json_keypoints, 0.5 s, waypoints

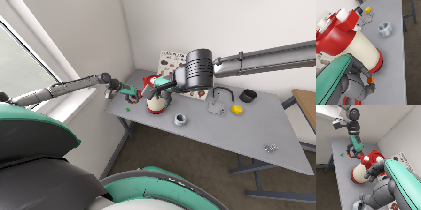R 363 103 1029, 2 3 -100, 68 73 4, 34, tips 15 22 124, 24 71 125, 6 71 125, -10 40 66, -22 39 59. L 454 317 835, 0 -1 -100, -55 83 -1, 5, tips 15 -33 124, 16 -61 125, 6 -45 63, -10 -43 56, -22 -42 51. Base. Head 19 48. Camera 105 26 1344, 58 22 -79, 32 -95 -2
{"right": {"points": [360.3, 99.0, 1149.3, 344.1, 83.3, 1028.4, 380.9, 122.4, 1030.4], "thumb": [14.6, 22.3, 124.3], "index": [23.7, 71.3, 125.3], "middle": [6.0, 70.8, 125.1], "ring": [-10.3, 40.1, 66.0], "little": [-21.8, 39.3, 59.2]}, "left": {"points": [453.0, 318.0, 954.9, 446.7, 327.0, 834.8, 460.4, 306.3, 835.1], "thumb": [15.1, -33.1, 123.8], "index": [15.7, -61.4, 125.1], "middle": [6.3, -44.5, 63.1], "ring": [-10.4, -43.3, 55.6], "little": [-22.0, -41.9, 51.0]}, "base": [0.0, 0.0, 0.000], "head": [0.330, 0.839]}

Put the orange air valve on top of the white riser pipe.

{"right": {"points": [360.3, 98.9, 1149.1, 344.1, 83.1, 1028.2, 381.0, 122.3, 1030.2], "thumb": [14.7, 22.4, 124.3], "index": [23.7, 71.3, 125.1], "middle": [6.0, 70.9, 125.0], "ring": [-10.3, 40.0, 66.0], "little": [-21.6, 39.4, 59.3]}, "left": {"points": [465.5, 302.4, 1114.8, 458.8, 308.7, 994.7, 471.6, 293.3, 994.9], "thumb": [15.3, -40.3, 121.5], "index": [16.8, -53.6, 122.9], "middle": [6.3, -44.6, 63.0], "ring": [-10.6, -43.6, 55.4], "little": [-21.4, -41.2, 51.1]}}
